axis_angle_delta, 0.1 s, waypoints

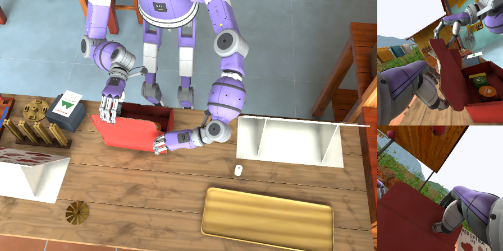R 605 -50 1063, 76 -1 -65, 65 0 76, 40, tips 15 19 124, 21 74 126, 4 74 125, -12 75 121. L 627 123 952, -5 -45 -89, -32 85 -41, 52, tips 15 -14 124, 21 -80 125, 4 -81 126, -13 -80 122. Base. Camera 1186 304 2142, -48 -8 -88, -14 99 -2

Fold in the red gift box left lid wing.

right position: 0.1 0.0 -0.1; rotation: 0.26 -0.56 -0.79 0.2; gripper: 3.9; thumb: 0.0 0.0 0.0; index: 0.0 0.0 0.0; middle: 0.0 0.0 0.0; ring: 0.0 0.0 0.0
left position: 0.0 -0.1 -0.2; rotation: 0.27 -0.88 0.38 0.2; gripper: 4.5; thumb: 0.0 -0.5 0.0; index: -0.1 0.6 0.0; middle: 0.0 0.5 0.0; ring: 0.0 0.4 0.0
base: 0.0 0.0 0.0
